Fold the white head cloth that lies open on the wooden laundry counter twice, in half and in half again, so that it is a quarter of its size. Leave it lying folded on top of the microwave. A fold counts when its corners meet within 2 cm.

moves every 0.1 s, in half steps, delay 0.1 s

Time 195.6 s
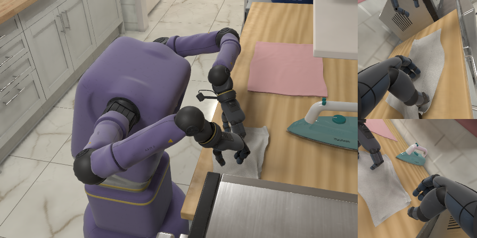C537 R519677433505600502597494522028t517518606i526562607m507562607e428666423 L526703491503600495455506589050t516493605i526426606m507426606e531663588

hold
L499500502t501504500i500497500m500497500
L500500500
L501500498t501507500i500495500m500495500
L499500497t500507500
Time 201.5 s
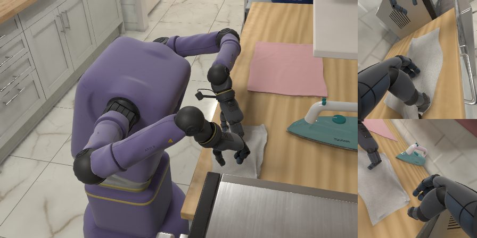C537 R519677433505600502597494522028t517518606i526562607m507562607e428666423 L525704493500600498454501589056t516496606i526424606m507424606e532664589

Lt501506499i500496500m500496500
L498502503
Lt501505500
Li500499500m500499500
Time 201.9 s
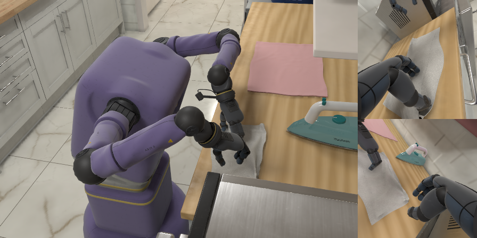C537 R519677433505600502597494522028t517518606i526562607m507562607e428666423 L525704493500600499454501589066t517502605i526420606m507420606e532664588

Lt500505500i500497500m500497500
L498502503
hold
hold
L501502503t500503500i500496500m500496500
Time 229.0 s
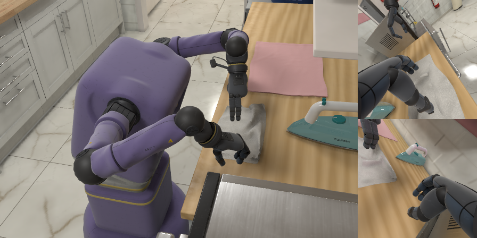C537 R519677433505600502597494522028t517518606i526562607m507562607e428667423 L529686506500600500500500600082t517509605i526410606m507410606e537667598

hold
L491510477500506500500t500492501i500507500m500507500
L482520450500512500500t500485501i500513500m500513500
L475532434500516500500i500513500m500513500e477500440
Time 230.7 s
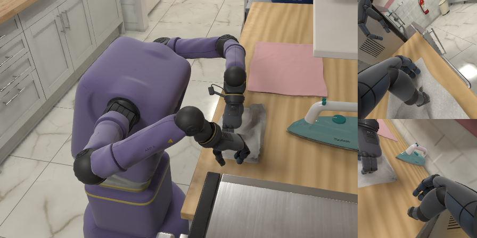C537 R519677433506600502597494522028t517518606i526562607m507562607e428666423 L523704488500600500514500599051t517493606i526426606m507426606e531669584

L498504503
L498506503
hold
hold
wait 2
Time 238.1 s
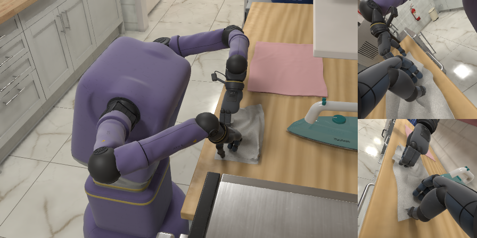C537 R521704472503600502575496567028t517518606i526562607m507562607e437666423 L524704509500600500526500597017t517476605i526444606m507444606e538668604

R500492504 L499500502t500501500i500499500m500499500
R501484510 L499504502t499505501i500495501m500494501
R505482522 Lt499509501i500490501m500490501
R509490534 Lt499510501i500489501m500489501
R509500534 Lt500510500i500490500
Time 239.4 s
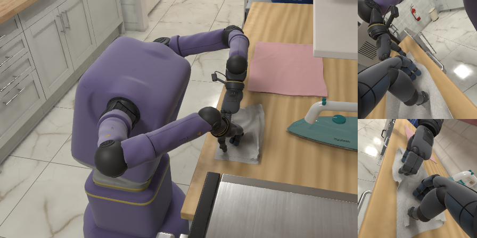C537 R523705479503600502574496567028t517519606i526562607m507562607e441663425 L524704509500600499526501597041t517490605i526433606m507433606e538668604

R493500488 Lt500500501i500498501
R494500487 Lt500494500i500503500m500501500
R492500486t499499500 Lt501489499i500506499m500504500
R493500488t499498500 Lt501486498i500508498m500504499
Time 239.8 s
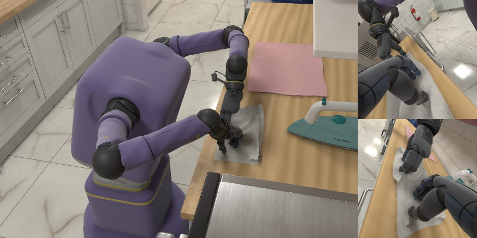C537 R523705476503600502574496567027t518520605i526562607m507562607e439664424 L524704509500600500526500597039t517488606i526433606m507433606e538668604

R494498491 Lt501490499i500507499m500504500
R496498495 Lt500495500
Rt499497501 L498504503t500500501i500503500
Lm500501501
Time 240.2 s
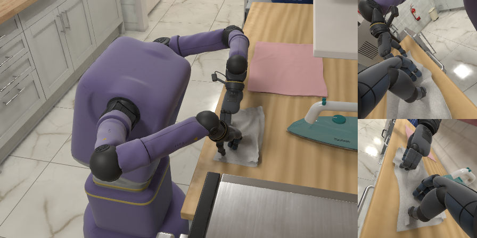C537 R522705474503600502575496567027t517519605i526562607m507562607e438665424 L524704509500600500526500597024t517478605i526438606m507438606e538668604

Li500502500
Lt500502500
R499500502 Lm500501500
Rt499497500 Li500501500
R498500499
R496500495 Lt500502501
R495500492
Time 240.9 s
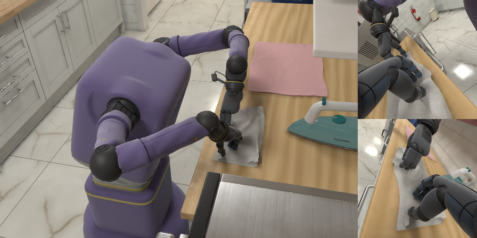C537 R522705474503600502575496567028t517518606i526562607m507562607e438665424 L524704509500600499526501597023t517478605i526439606m507439606e538668604

R495500492
R495500492
R496500495
R497500498
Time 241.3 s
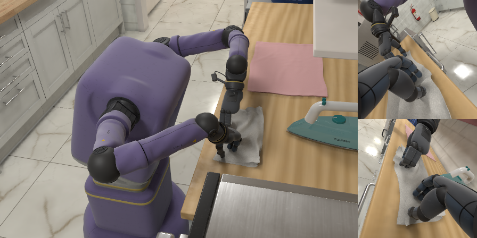C537 R521705472503600502575496567028t517519606i526562607m507562607e437666423 L524704509500600499526500597023t517478605i526439606m507439606e538668604

hold
R497492501 L498498503
R497480501 L498486503
R498462503t499499500 L498466503
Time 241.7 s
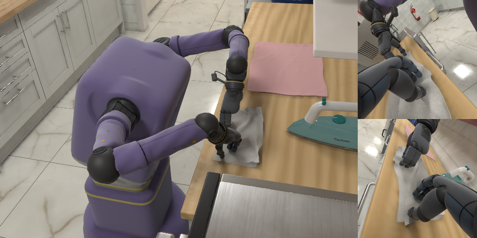C537 R521703471503600502575496567030t516517606i526562607m507562607e437666423 L524703509500600500526500597024t517479605i526440606m507440606e538668604

R498446503t500501500 L498446503t500507500i500494500m500494500
R498446492500494500500t501502500 L503446507500494500500t500507500i500493500m500493500
R503458473499488502500 L511460512500484500500
R506462457497482501500 L518464516499476502500
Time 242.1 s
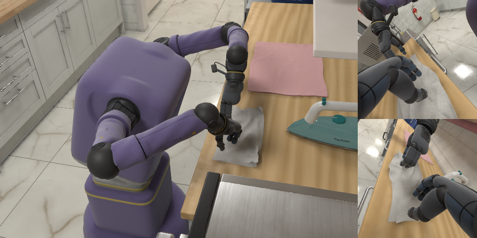C537 R521693468502600502572497570029t517518606i526562607m507562607e437663424 L525693510500600500521500598036t517485606i526434606m507434606e537663605

R508456443497474501500 L520464520499472502500e493468526
R506452438496472502500 L520464520500472500500t500501500
R506454442496476502500 L519464519500472500500
R506462454499480502500 L515470517500476500500
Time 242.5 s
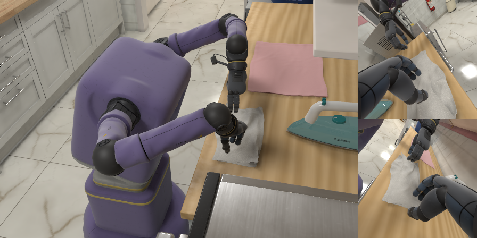C537 R523684455501600501557499582028t517518606i526562607m507562607e442660426 L530686514499600500500500600038t517487606i526433606m507433606e535656610

R504472467499486502500 L512476515500482500500
R502484482497492501500 L508484510500488500500
R499492494
hold
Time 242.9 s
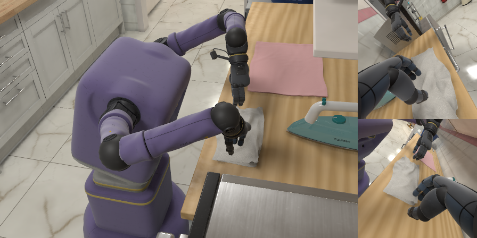C537 R524680450500600500551500586028t517518606i526562607m507562607e445659427 L532683516500600500490500600038t517487606i526433606m507433606e534653612

hold
R500498507 L498498503498498499500
R501504524499496502500 L497502505497484498500
R502510546497490501500 L496506510494468494500
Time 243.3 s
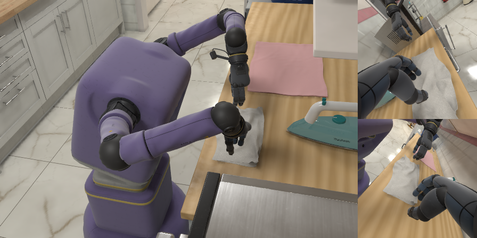C537 R524681451500600500551500586028t517518606i526562607m507562607e445659427 L532683516500600499488501599038t517487606i526433606m507433606e534653612

R504516564497488501500 L494508513491456492500
R505518574497486501500 L493508515488450492500e475456517
R504520579497484501500e534496510 L493510515488448492500
R505522581497484501500 L491510513488446492500
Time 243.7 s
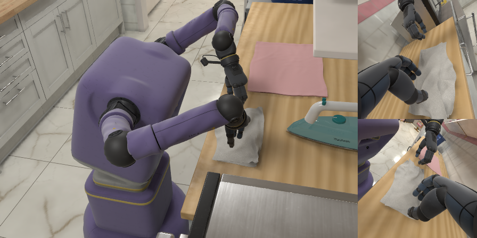C537 R525685467499600497541503591028t517518606i526562607m507562607e450657429 L531686518508599493452510587038t517487606i526433606m507433606e528642616

R506524580496486502500 L492512512490446494500
R507524578496486502500 L494512513490446494500e481482474
R506526573497488501500 L492512512489446491500e489494465
R504530564500490500500 L494516510489448491500
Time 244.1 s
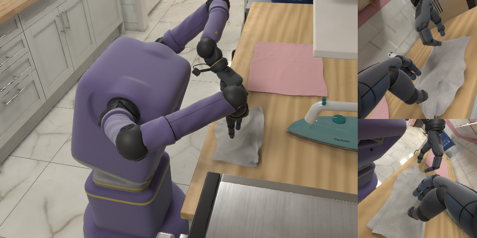C537 R527692483498600495531506595028t517518606i526562607m507562607e457655433 L530689521517598491422519559038t517487606i526433606m507433606e523637611

R503530552500492500500 L492522509492458495500
R504532543 L495532508493470496500e503512466
R503532533500498500500 L498536506497480498500e518530471
R502528523 L498536503498490499500
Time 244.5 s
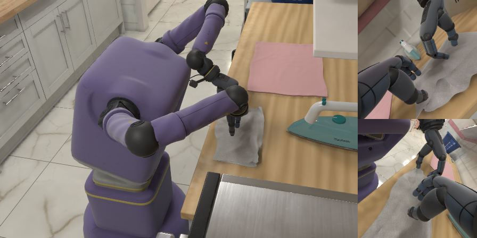C537 R528698492498600494527506596028t517518606i526562607m507562607e461655434 L530695522523597491411525539038t517487606i526433606m507433606e522637605

R500526514 L496530502498496499500
R499520509 L496522502
R500510504 L498512503
R498502503
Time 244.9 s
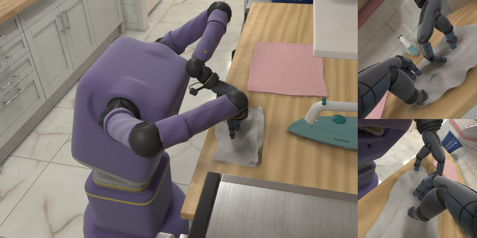C537 R529704494498600495527506596028t517518606i526562607m507562607e463656435 L530701522524597491410525536038t517487606i526433606m507433606e524641602

L499498502
hold
hold
R499496502
hold
R499496502
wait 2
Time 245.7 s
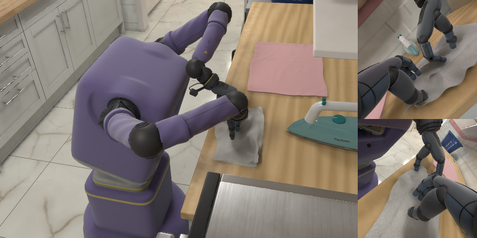C537 R529704494498600495527506596028t517518606i526562607m507562607e464656435 L530701522524597491410525536038t517487606i526433606m507433606e525642602

R499498502
L498498503
R499500502 L498502503
L499502502
R498500503 L499502502
L499502502
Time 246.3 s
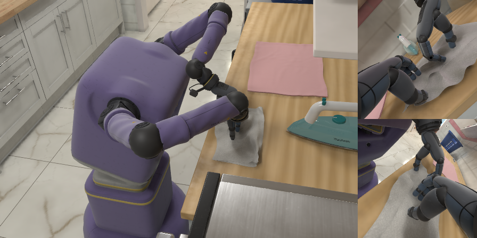C537 R529704494498600495527506596028t517518606i526562607m507562607e464656435 L530702522524597491410525536038t517487606i526433606m507433606e525642602

R499500502 L498504503
hold
R499500502 L499504502
hold
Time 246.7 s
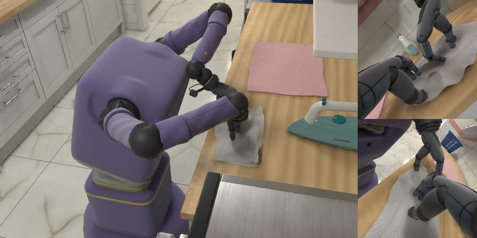C537 R529705494498600495527506596028t517518606i526562606m507562606e464657435 L530702522523597491410525536038t517486605i526433606m507433606e525642602

Lt500502500
hold
hold
Lt500502501
R499500502
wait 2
L500504507t501503500
L500506512
L501506517
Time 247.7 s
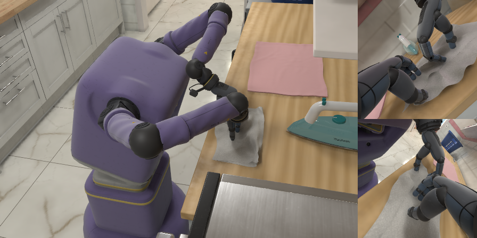C537 R529705494498600495527505596028t517518606i526562606m507562606e464657435 L530702523523597491410525536037t519485606i526433606m507433606e525642602

L500504522t498504500
L501504524t497505500
L500504522t496506500
L500504519
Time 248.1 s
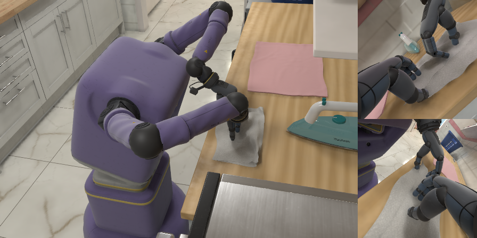C537 R529705494498600495527505596028t517518606i526562606m507562606e464657435 L530702526523597491410525536037t519485605i526433606m507433606e526642606

L499504516t495506500
L500504512
L500502507t494506500
L498492506t494506500
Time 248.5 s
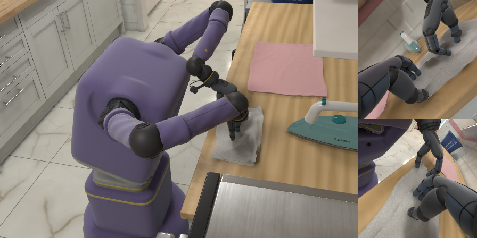C537 R529705494498600495527505596029t517518606i526562606m507562606e464657435 L530702528523597491410525535038t519486605i526433606m507433606e526642607

L498478506t494506500
L498458503t497503500
L499446502500502500500t502498500e488480519
L503454502502514504500t503496500
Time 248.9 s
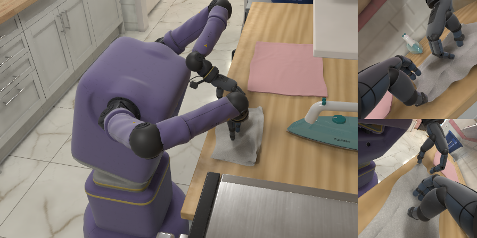C537 R529705494498600495527505596028t517518606i526562606m507562606e464657435 L530697528523597491410525536043t513491605i526433606m507433606e525640609

L508468505506530509500
L513474509510540511500
L515472510511546512500
Ri500500501m500500501 L513470509510548514500
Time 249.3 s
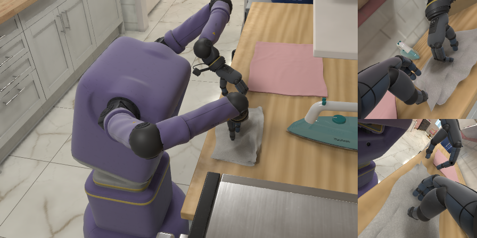C537 R529705494498600495527505596028t517518606i526562606m507562606e464657435 L532689529513599493422515561039t516488605i526433606m507433606e528642620

L512472508509546513500
L510478506508538510500
L507484504506526506500
L502490504502514504500
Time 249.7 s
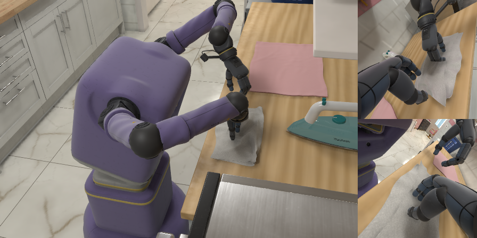C537 R529705494498600495527505596028t517518606i526561607m507561607e464657435 L535684530504600496442506581039t516488605i526433606m507433606e531648626

Ri500501500m500501500 L499496502
hold
hold
L493506496496484495500e490484489
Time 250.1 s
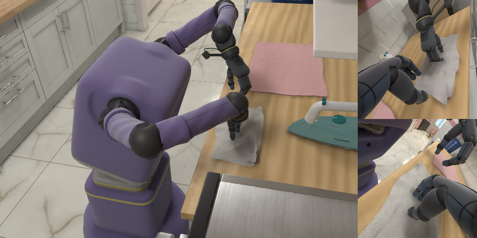C537 R529705494498600495527505596028t517518606i526562607m507562607e464657435 L535684530503600496443505582039t516488605i526433606m507433606e532648626

Ri500501500m500501500 L487514487492466490500
L481518481490452486500
L481522478490446486500
L480528480490448486500
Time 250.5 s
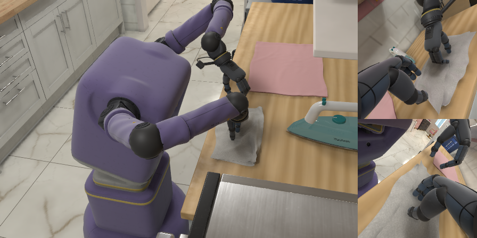C537 R529705494498600495527505596028t517518606i526562607m507562607e464657435 L532688527512599492424514563039t516488605i526433606m507433606e528643621

Rm500501500 L483536482489456488500
L489540488492468490500e487496442
L494540494496480495500e494504458
L494534498497490498500
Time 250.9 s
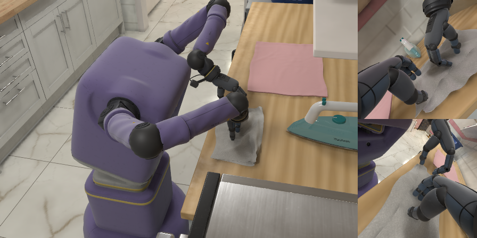C537 R529705494498600495527505596028t517518606i526562606m507562606e464657435 L530697523523597492410524536039t516488605i526433606m507433606e523639605

L497528501
L499522502
L499516502
L498508503
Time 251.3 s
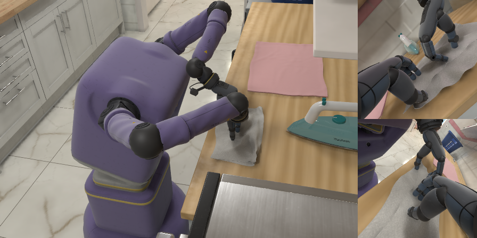C537 R529705494498600495527505596028t517518606i526562606m507562606e464657435 L530702523523597491410525535039t516488605i526433606m507433606e524641603

hold
R498500499 L499504502t501500500
R497500493
R498500489
R498500485 Lt501501501
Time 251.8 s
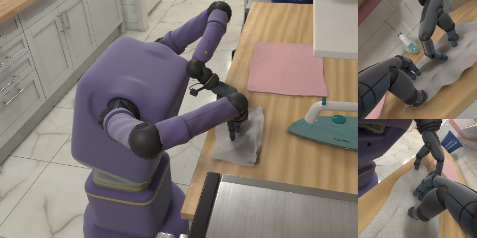C537 R529705493498600495527505596029t517518606i526563606m507563606e463657434 L530702523523597491410525535038t516486605i526433606m507433606e525641603

R496500483
R496500483i500499500m500499500
R497500486
R499500490
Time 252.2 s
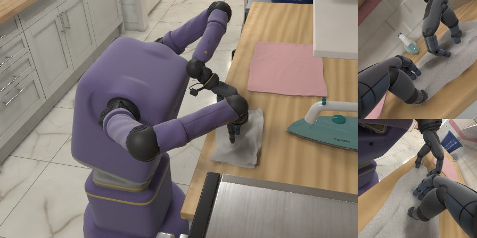C537 R528705490498600495527505596029t517518606i526563607m507563607e462658433 L530702523523597491410525535038t516486606i526433606m507433606e525641603

R499500494 Lt502502500
hold
Ri500498500m500498500
hold
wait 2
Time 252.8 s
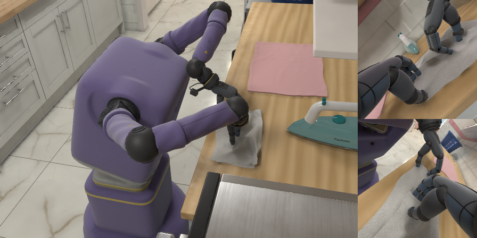C537 R528705489498600495527505596028t517518606i526561607m507561607e461658433 L530702523523597491410525535038t516487606i526433606m507433606e525641603

hold
R500488500 L496492502
R500474500 L494478501t502502500
R498452503i500501500m500501500 L493454503t500501500
R495438504 L494440506500502500500t499500500e487478520
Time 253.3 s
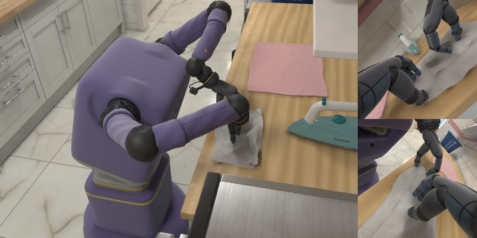C537 R528700488498600495527506596027t517518606i526561607m507561607e461656433 L529698523523597491410524535040t518488606i526433606m507433606e524640604

R495440504500502500500 L501450513503514502500t499499500
R497448505501504498500 L509468520507530507500
R497448508504504498500 L517472525510542511500
R496444510503504499500 L519470529510548514500
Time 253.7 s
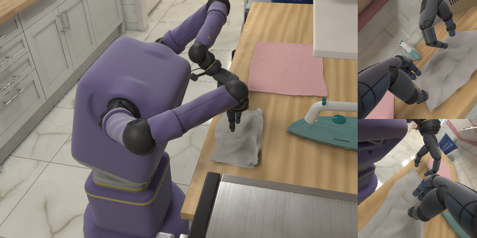C537 R528688489499600496529504596028t517518606i526562607m507562607e460652435 L531690526516598492417518554039t517488606i526433606m507433606e526640615

R495444508503506499500 L519468529509550513500
R495446508504506498500 L519468529510548511500
R497456505503504499500 L515476521509538508500
R498468503503502499500 L509484515506526506500e509516520
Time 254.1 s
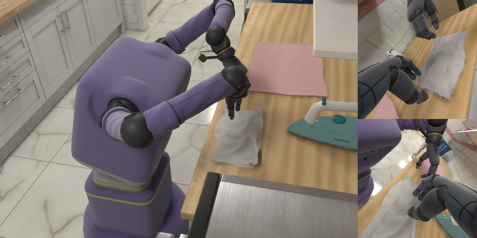C537 R528677490500600498533502594028t517518606i526562607m507562607e459649437 L535684532505600495439507579039t517487606i526433606m507433606e530646627

R496484502 L505490508502512504500
hold
R497498501
hold
hold
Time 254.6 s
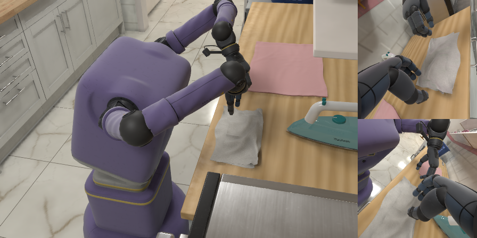C537 R527675490500600499533501594028t517518606i526562607m507562607e458648437 L535683533503600496443505582039t517487606i526433606m507433606e530647629

hold
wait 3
L494504494500486500500t500505500i500494501m500494501
L492512486502470501500
R497500501 L489516476501456503500i500495500m500495500
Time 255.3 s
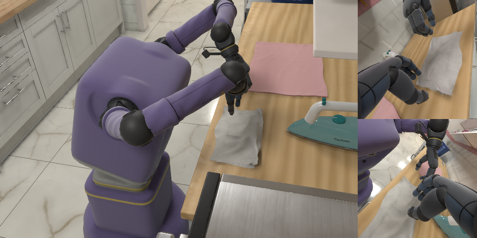C537 R527675491500600499533501594028t517518606i526562607m507562607e458648437 L535684531503600497435504576046t517490606i526429607m507429607e530645625

L488518474501448503500
L487522473501446503500e477474431
L488522474501448503500e475478427
R498496503 L488526474501448503500e478488427
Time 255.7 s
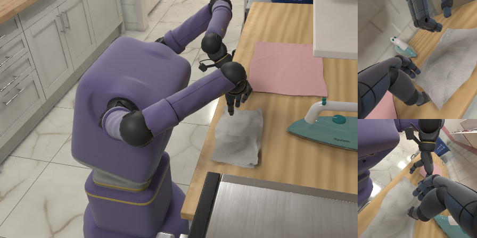C537 R527676490500600499533501594028t517518606i526562607m507562607e458648437 L533689525502600499410502544049t517492606i526427606m507427606e525639611

L489534476501450503500e481498426
L492542483501462503500
L495546490500476500500
L496542495500490500500
